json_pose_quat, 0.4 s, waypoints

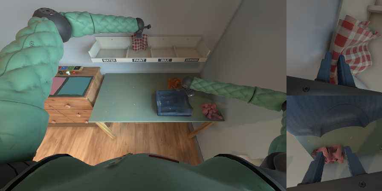R 660 -431 926, 0 -47 -88, 100 0 0, 41. L 1135 32 1257, 81 0 -59, -59 0 -81, 13. Base. Head 0 52. Camera 143 -4 1620, 61 0 -79, 0 -100 0
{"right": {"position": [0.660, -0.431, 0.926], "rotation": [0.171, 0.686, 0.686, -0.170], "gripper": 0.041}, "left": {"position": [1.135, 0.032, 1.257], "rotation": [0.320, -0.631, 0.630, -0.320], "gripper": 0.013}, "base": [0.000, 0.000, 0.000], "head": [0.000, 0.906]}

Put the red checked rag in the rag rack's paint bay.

{"left": {"position": [1.086, 0.031, 1.235], "rotation": [0.311, -0.635, 0.635, -0.310], "gripper": 0.008}}
